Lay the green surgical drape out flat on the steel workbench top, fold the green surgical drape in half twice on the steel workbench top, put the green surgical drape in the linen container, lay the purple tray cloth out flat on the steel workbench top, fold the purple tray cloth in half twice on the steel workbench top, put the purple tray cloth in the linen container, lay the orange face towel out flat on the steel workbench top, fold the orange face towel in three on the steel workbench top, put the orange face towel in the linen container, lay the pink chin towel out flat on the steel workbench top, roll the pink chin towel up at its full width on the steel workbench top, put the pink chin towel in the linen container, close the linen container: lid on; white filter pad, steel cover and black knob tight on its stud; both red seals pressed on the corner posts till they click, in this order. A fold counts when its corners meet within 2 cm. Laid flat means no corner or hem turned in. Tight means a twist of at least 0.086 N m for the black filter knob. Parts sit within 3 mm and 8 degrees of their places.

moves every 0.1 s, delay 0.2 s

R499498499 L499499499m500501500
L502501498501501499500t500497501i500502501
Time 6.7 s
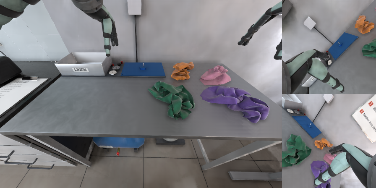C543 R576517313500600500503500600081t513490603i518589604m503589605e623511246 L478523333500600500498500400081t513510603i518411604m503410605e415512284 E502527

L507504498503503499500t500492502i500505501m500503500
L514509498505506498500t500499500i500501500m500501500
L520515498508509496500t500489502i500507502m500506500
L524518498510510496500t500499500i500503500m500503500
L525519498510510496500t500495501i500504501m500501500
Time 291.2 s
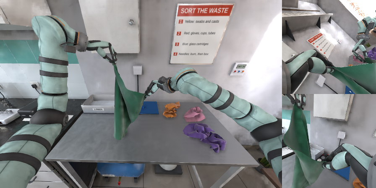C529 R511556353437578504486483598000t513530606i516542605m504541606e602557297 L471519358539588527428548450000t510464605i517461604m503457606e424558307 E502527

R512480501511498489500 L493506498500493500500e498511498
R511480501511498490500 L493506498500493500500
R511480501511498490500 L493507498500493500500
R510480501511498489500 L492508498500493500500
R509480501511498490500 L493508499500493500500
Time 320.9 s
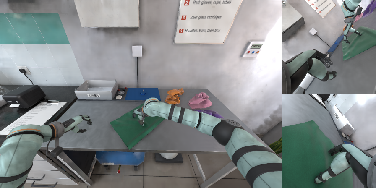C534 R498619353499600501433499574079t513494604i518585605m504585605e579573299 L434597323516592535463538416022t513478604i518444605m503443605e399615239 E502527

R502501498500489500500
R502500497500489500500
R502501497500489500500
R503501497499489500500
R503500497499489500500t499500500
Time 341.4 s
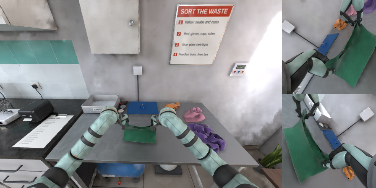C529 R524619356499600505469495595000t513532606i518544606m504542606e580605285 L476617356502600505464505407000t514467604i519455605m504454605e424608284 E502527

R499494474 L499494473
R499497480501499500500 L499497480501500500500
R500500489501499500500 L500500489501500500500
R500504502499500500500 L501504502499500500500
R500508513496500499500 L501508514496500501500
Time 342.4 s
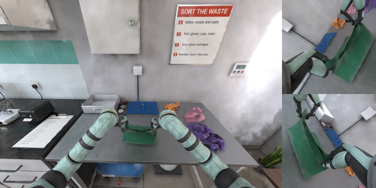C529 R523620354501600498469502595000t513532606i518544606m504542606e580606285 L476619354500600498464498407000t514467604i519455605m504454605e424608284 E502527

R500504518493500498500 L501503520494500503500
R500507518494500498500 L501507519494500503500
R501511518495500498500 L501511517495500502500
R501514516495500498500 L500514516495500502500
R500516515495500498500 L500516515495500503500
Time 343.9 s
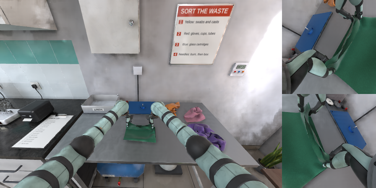C529 R524639375511594467471535589000t513532606i518544606m504542606e557586300 L477638375488594468466466412000t514467604i519455605m504455605e445589301 E502527

hold
hold
R501498497
R501498496 L499498497
hold
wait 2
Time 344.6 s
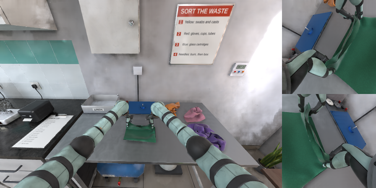C529 R524639374511594467471534589000t513532606i518544606m504542606e558586300 L476638375488594468466466412000t514467604i519455605m504455605e444589301 E502527

R501499499 L500500499
R501500500 L500501500
R502501500 L500501500
R502501500 L500501500
hold
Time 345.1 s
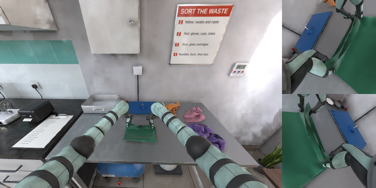C529 R524640375511594467471534589000t513532606i518544606m504542606e557586300 L476639376488594468466466412000t514467604i519455605m504455605e445588302 E502527

hold
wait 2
R501497499502500500500t501521492i498486494m500495497 L499499499502500499500t500486495i498509497m500504498
R501496500505500501500t501513495i499492497m500498498 L499499500504500498500t499494498i498503499m500500499
R501496501507500502500t500500498i500505500m500506499 L499499501507500497500t499506500i499493500m500492500
R501496502509500503500t500502499i499500499m500502500 L499498501509500497500t499504501i500496500m500496501
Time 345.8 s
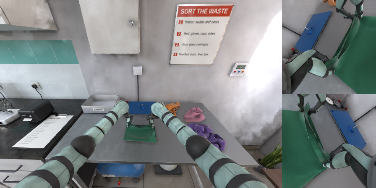C529 R524640376510595469471532590000t513532606i518544606m503542605e559587300 L476639376489595470466468412000t514467604i518454605m504455605e444589301 E502527

R501497500508500503500t499496499i499506499m500507500 L499498500507500497500t499510501i500490500m500491501
R500498498505499502500t500489499i499512498m500511500 L500499499504501498500t499509501m500493501
Rt500487498i499514498 Lt500506500
Rt500492500i500508500 L500498498501500500500t500503500
Ri500502501
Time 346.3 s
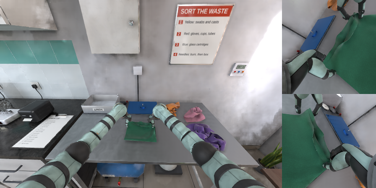C529 R524639377507598481469520593008t513529605i518550605m503550605e564592298 L476640378492598481464479409017t513475605i518446605m504446605e440594299 E502527

Rt500500501i501498501
Rt500505500i501500500m500499500
Rt501510498i500498499m500497499
Rm500497500
Rt500505499i500499500 L500498499
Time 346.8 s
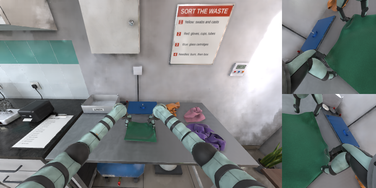C529 R524640377507598481469520593023t513522605i518557605m503557605e564592297 L476640377492598481464480409022t513478605i517443605m504443606e439594298 E502527

R501497501502500501500t499500500i500501500 L500498502502500499500
R501496504504500501500t499498501 L500497504504500498500
R502495505506500502500 L498495505506500498500
R503493505508500503500t500498501 L497493505507500497500
R503491503507500502500m500501500 L498490502507500497500
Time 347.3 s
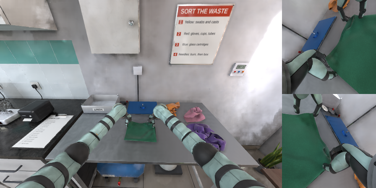C529 R524639378506599484469517593014t513529603i518557605m504554605e564592297 L476639379494599484464483408022t513478605i517443605m504443606e439595298 E502527

R504489499506500502500t500499500 L497489499506500498500
R505488496505500502500t500499500i500501501 L495488497505500498500
R506487495505500502500t500495501i500499501m500502501 L495486495505500498500
R500499499500500500500 L500499499500500500500
Rt500496500m500502500
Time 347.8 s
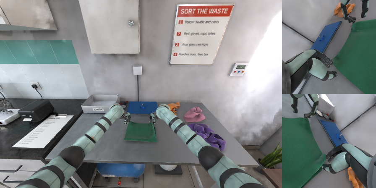C529 R527634380501600497468503595017t513527604i518558605m503555605e572596294 L474634380499600497464497407022t513478605i517443605m504443606e432598295 E502527

hold
hold
hold
R505495493 L504495496500497500500
R511493489t500499500i500501500m500501500 L508493495501494500500
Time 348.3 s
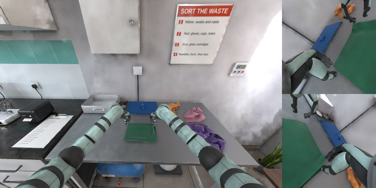C529 R526635380502600496468504595022t512522604i518557605m503557605e570595295 L474635381498600496464496407022t513478605i517443605m504443606e434597295 E502527

R519491485501499500500 L513492493501490500500
R525489480t500498500i500502500m500501500 L517491492501486500500
R528488478501499501500i500501500m500501500 L518489491501485500500
R527488478i500501500m500502500 L518489491501485500500
R526488479500499500500i500501500 L516491491501484500500e514499502
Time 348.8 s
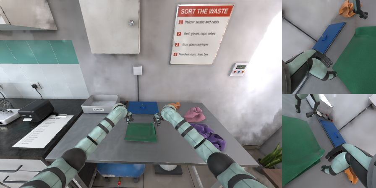C529 R535631373502600498467503594024t512521604i518558605m503558605e583601288 L481632378499600497481497402022t513478605i517443605m504443606e439600295 E502527

R525489480500498500500t500498500i500502500 L514493492501484500500e511495504
R524490481i500501500 L514494492501485500500e511494505
R524490482500499501500i500501500m500501500 L513495492501485500500e512494504
R524491482501499501500i500501500 L511496492501484500500e515496502
R523491483501499500500 L511497492501484500500t500502500i500498500m500498500
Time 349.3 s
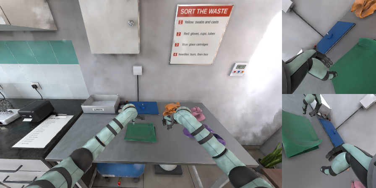C529 R548626364501600499465501594028t512519604i518560605m503560605e594603282 L489629374500600498508498400022t513478605i517443605m504443606e444599296 E502527

R523492483502498501500 L510499492501485501500t500505500i500495500m500495500
R523492483503498501500 L509500492500485501500t500502500i500498500m500498500
R523492483503498502500 L509501492500484500500t500506500i500494500m500494500
R524492482503498502500 L508503492501484500500t500502500i500499500m500499500
R524492483504498502500 L508504491501485500500t500507500i500494500m500494500
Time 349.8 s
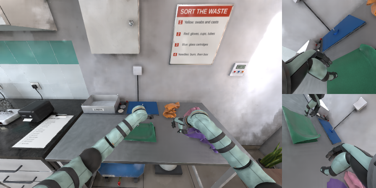C529 R562621354499600504462496593029t512519604i518561606m503560605e608603269 L495629370500600500540500408029t513481605i517440605m504440606e456598295 E502527

R524492484504497502500 L507505491500485500500t500501500i500499500m500499500e518493500
R522493484504497501500 L506506492500484501500t500506500i500494500m500494500e515489503
R520494486504498501500 L505507493500484501500t500501500i500499500m500499500e515488504
R516495488504498502500 L505508494500485500500t500507500i500494500m500494500e515487503
R512496490503498502500 L504507496501485500500t500502500i500499500m500499500e516485503
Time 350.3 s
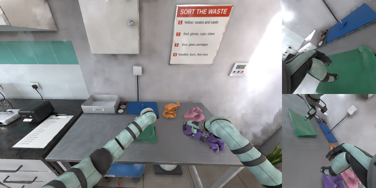C529 R574618346495599511459488590029t512519604i518561606m503560605e616602258 L500632367499600500564501423038t513486605i518435605m504435606e464596294 E502527

R508497493503498501500 L502507496501486500500t500507500i500494500m500494500e515483503
R504497496503498501500 L500508497500488500500t500510500i500490500m500490500e513484503
R501498498 L498510498500493500500t500515500i500484500m500485500e509487503
L498512499i500488500m500488499e505492502
L498509499e503494501
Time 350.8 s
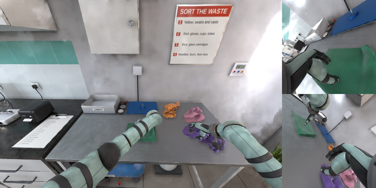C529 R581617342491598517456481588029t512519604i518561606m503560605e619602249 L502637365499600501582502443053t512494605i518428605m504428606e471589296 E502527

L499506499e503496501
L499502499m500499500e502497501
Le501499500
hold
hold
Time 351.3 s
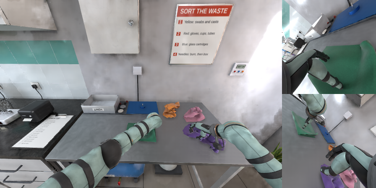C529 R581617342491598517456481587029t512519604i518561606m503560605e620602249 L502642365498600501583502444077t512506605i518416605m504416605e473586296 E502527

hold
hold
R497498499 L498498498
hold
hold
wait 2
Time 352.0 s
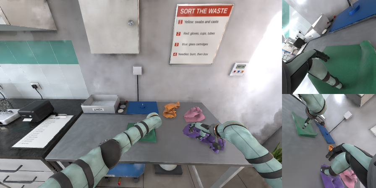C529 R580617342491598517456481587029t512519604i518561606m503560605e619603249 L502642365499600501583502444077t512505605i518416605m504415605e472587296 E502527

L498499498
L498500498
hold
L499500499
hold
L499500498
hold
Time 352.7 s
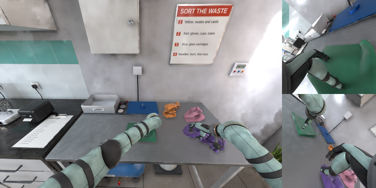C529 R581617342491598517456481587029t512519604i518561606m503560605e619603249 L502643365499600501583502444077t512505605i518416605m504415605e473586296 E502527

L498500498500501499500t500501500
L498501498500503500500
L499500497500505500500
L499500496500508500500
L498500496500510500500
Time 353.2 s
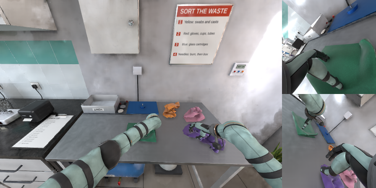C529 R580617342491598517456481587029t512519604i518561606m503560605e619603249 L502644365499600501581501442078t513506605i518416605m504416605e472587296 E502527

L498500496500511500500
L498501496500511500500
L498501496500511500500
L499500496500512500500
L499500496500512500500
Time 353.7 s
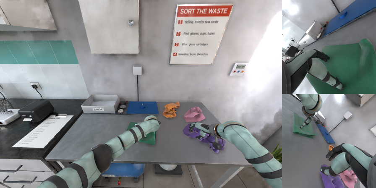C529 R581617342491598517456481587029t512519604i518561606m503560605e619603249 L502644364499600501569501427078t513507604i518416605m504416605e464594296 E502527

L498501496500511500500t499499500m500499500
L498501496500511500500
L498501497500511500500
L499500497500511500500
L498500496500512500500
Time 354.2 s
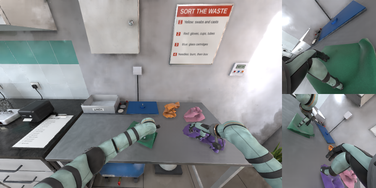C529 R581617342491598517456481587029t512519604i518561606m503560605e619603249 L501644362499600501552501414078t513506604i518416605m503415605e455597296 E502527

L498501496500512500500
L499501497500511500500
L499501497500511500500
L499501496500511500500
L498500496500511500500i501500500
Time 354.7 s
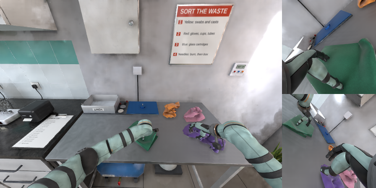C529 R581617342491598517456481587029t512519604i518561606m503560605e620603249 L501644361499600501532501405078t513506604i517415605m503415605e448599296 E502527

L498501496500512500500
L498501497500512500500
L498500497500511500500
L499501496500511499500
L499501496500512499500
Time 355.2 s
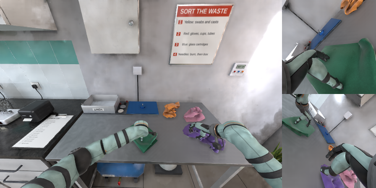C529 R581617342491598517456481587029t512519604i518561606m503560605e620603249 L501644360499600501510501400078t513506604i518415605m503415605e441599296 E502527

L498500496500512500500m500501500
L498501497500511500500t498500500
L499501497500511500500i499500500
L499501496500511500500
L499501496500511500500
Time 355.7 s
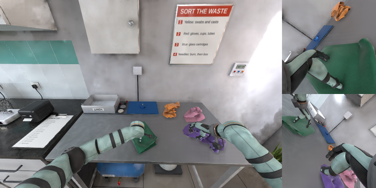C529 R581617342491598517456481587029t512519604i518561606m503560605e620603249 L501644359500600501491501400078t513506604i518415605m503415605e436598296 E502527

L498500497500511500500
L498501497500512500500
L498501496500512499500
L498500496500511499500t500500499
L499501496500511500500t500500499
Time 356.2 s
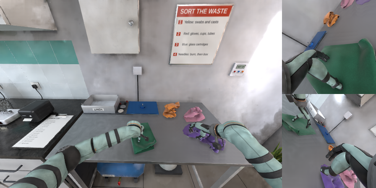C529 R581617342491598517456481587029t512519604i518561606m503560605e620603249 L501644358500600501470501405078t512506605i517415605m503415605e431597296 E502527

L499501497500512500500
L499501497500510500500t500500501i501500500
hold
L498500499m501500501
Li501501500
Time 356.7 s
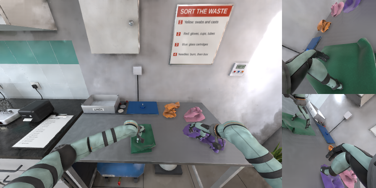C529 R581617342491598517456481587029t512519604i518561606m503560605e620603249 L501644357500600501452501412078t513506604i517415605m503415605e427595297 E502527

hold
hold
L499499498500503499500t500501500i499500500
L499496498499508499500i499499500
L498497498499511499500
L498499497500511499500m500500499
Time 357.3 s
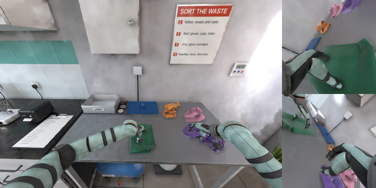C529 R581617342491598517456481587029t512519604i518561606m503560605e620603249 L501643356500600500447501415078t513506605i518416605m504415606e426594297 E502527

R499498499 L499500496500511500500
L499501496500511500500
L499501497500511500500
L499501497500511500500
L499501497500511500500t500499500
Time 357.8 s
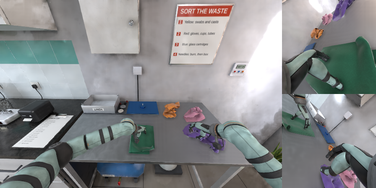C529 R581617342491598517456481587029t512519604i518561606m503560605e620602249 L501644355501600500431501428079t513507604i517415605m504415605e424592298 E502527

L498501497500511499500
L498501497500511499500t499499500i501501500m500500501
L498500497500511500500
L498500496500511500500
L499501496500511500500
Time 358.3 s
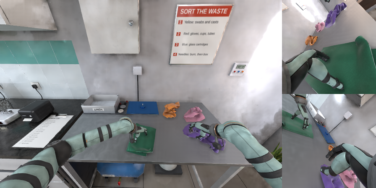C529 R581617343491598517456481587029t512519604i518561606m503560605e620603249 L501644354501600500417501444078t513506604i518416605m504415605e423590298 E502527

L499501497500511500500m500501500
L499501497500511500500t499499500
L499501496500511500500
L499500496500511500500i499500500
L499501497499512500500t498499500
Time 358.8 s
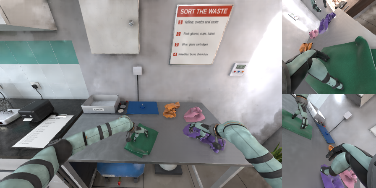C529 R581617342491598517456481587029t512519604i518561606m503560605e620603249 L501644353501600500408501461078t513506604i518416605m503415605e423589299 E502527

L498501497499512500500
L498500496500511500500
L499501496500511500500
L499501496500511500500
L499500496500511500500
